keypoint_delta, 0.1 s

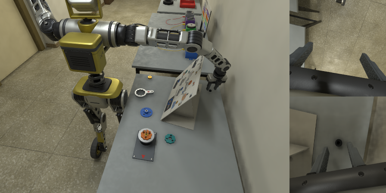R 453 752 843, -2 99 14, 100 0 9, 42. L -390 320 1128, 0 100 0, -99 0 16, 110. Base. Camera 786, 0 70 71, 100 0 0

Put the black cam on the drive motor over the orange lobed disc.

R503516500500500500500500500 L500500500 B500500500
